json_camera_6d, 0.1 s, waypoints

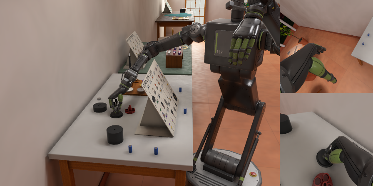R -128 103 1495, 10 99 -1, -96 10 -27, 0, tips 16 45 124, 17 53 124, 6 44 67, -10 42 60, -22 41 54. L 354 -127 953, 4 92 40, 64 -33 70, 96, tips 15 12 123, 21 -106 124, 4 -106 125, -13 -107 122, -28 -104 102. Base. Camera 708, -3 -92 -40
{"right": {"position": [-0.128, 0.103, 1.495], "rotation": [0.268, -0.037, -0.963, -0.958, 0.095, -0.270], "gripper": 0.000, "thumb": [0.016, 0.045, 0.124], "index": [0.017, 0.053, 0.124], "middle": [0.006, 0.044, 0.067], "ring": [-0.010, 0.042, 0.060], "little": [-0.022, 0.041, 0.054]}, "left": {"position": [0.354, -0.127, 0.953], "rotation": [-0.771, -0.228, 0.595, 0.636, -0.327, 0.699], "gripper": 0.096, "thumb": [0.015, 0.012, 0.123], "index": [0.021, -0.106, 0.124], "middle": [0.004, -0.106, 0.125], "ring": [-0.013, -0.107, 0.122], "little": [-0.028, -0.104, 0.102]}, "base": [0.000, 0.000, 0.000]}

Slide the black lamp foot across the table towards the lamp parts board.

{"right": {"position": [-0.135, 0.093, 1.517], "rotation": [0.177, -0.024, -0.984, -0.982, 0.056, -0.178], "gripper": 0.000, "thumb": [0.016, 0.047, 0.123], "index": [0.017, 0.051, 0.124], "middle": [0.006, 0.044, 0.066], "ring": [-0.010, 0.042, 0.060], "little": [-0.021, 0.041, 0.053]}, "left": {"position": [0.353, -0.127, 0.954], "rotation": [-0.771, -0.228, 0.595, 0.636, -0.326, 0.700], "gripper": 0.096, "thumb": [0.015, 0.012, 0.123], "index": [0.021, -0.106, 0.124], "middle": [0.004, -0.106, 0.125], "ring": [-0.013, -0.107, 0.122], "little": [-0.028, -0.104, 0.102]}, "base": [0.000, 0.000, 0.000]}
